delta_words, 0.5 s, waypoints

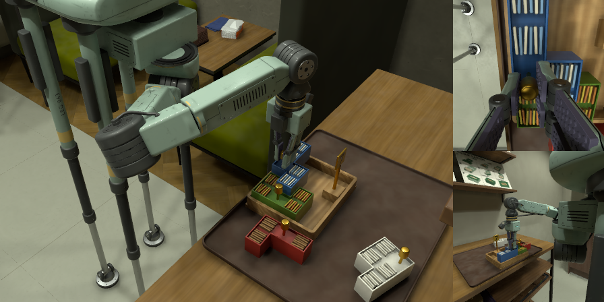R 135 685 784, 0 100 0, 78 0 -63, 16. Base. Camera 1653, 0 65 76, 100 0 0

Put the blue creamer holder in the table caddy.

R down 19 tipaway 0 close 16 B500500500
